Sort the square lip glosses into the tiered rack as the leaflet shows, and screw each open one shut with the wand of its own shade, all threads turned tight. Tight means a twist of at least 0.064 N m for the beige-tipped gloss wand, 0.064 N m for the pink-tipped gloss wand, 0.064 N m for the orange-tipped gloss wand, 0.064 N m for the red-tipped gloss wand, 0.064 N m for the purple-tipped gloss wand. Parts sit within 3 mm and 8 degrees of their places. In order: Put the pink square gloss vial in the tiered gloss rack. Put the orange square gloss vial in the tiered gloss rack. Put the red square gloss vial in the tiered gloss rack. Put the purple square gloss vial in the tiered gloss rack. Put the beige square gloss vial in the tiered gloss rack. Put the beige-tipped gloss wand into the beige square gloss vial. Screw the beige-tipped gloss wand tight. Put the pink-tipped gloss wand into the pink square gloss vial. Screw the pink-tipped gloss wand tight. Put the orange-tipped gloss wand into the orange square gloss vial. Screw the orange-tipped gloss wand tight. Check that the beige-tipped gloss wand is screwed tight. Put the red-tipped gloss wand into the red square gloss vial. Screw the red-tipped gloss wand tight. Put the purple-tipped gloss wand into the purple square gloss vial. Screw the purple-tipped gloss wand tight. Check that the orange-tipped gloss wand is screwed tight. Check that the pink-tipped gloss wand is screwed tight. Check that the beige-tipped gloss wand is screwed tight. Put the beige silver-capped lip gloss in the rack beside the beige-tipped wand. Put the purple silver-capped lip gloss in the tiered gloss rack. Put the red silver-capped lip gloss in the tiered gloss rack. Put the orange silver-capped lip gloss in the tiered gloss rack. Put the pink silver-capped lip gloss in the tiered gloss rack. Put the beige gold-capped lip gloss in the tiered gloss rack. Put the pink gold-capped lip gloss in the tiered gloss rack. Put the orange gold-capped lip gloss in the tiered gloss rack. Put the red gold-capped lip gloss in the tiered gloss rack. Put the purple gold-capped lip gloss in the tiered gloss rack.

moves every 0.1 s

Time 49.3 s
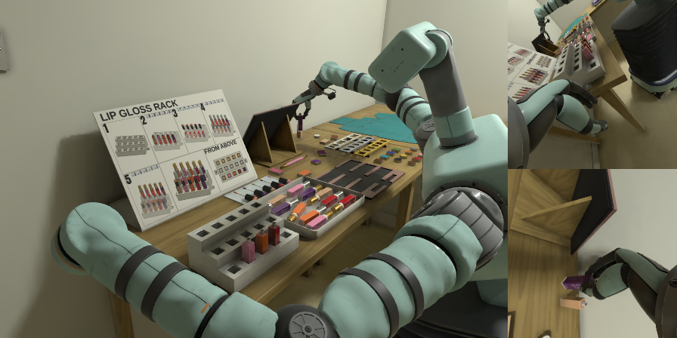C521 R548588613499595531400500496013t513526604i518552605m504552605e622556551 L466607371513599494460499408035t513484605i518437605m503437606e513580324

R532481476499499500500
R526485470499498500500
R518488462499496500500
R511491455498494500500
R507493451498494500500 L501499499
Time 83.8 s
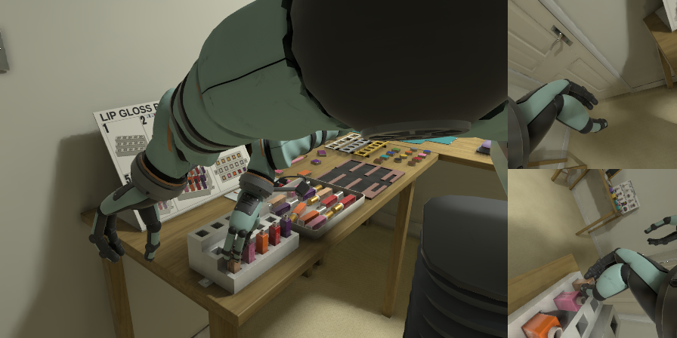C521 R492599394480598508458499409009t512526604i518547604m504550605e561548463 L459570355500600500599500485030t513482605i518440605m503439605e516499289

Rt499505499m500495498
Rt501500500i500499500m501500500
Rt500499500i500501500m501501500
Rt500499500i500502500m501501500
Rt500498499i500503500m500502499
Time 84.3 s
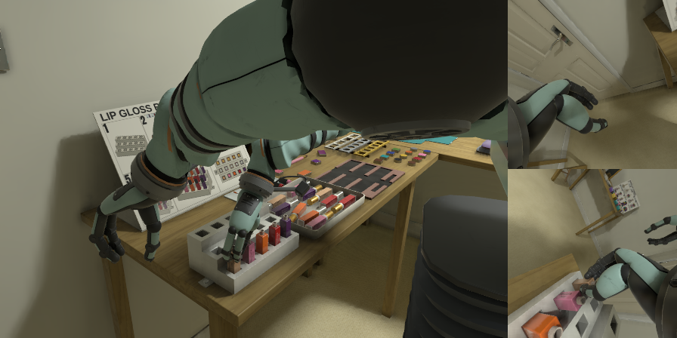C521 R492599394480598508458499409013t513525604i518547604m504552606e561548464 L460570355500600500599500485030t513482605i518440605m503439605e516499289

Rt500497499i500503500m500502499
Rt500495500i500509500m500507499
Rt500496501i500508501
Rt500498501i500507501m499504500
hold
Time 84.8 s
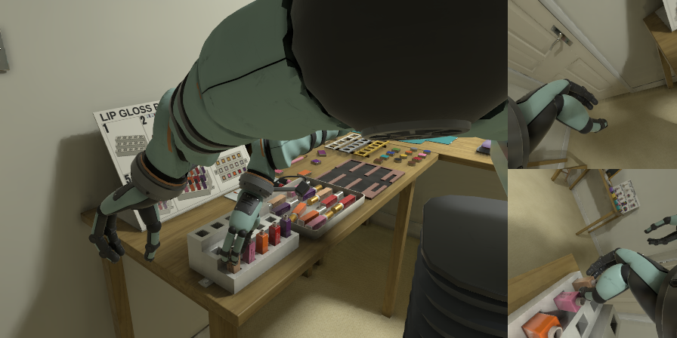C521 R492599394480598508458499409025t512520604i518557605m504559605e561548463 L459570355500600500599500485030t513482605i518440605m503439605e516499289

hold
hold
R501495501
R502490501
R502484501
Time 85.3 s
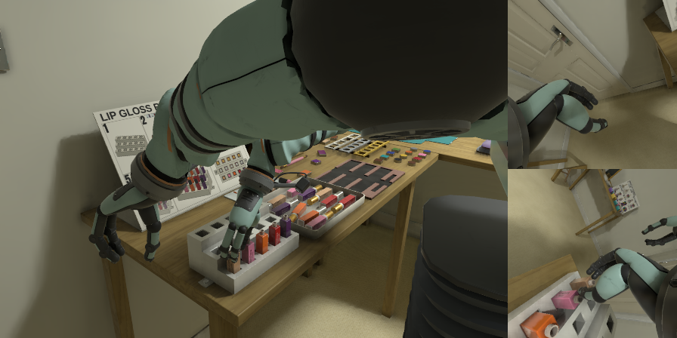C521 R492596394480598508458499409026t512520604i518558605m503559605e561547464 L459570355500600500599500485030t513482605i518440605m503439605e516499289

R501478501
R501475502
R503475505
R505480514501502501500
R508487524502504502500
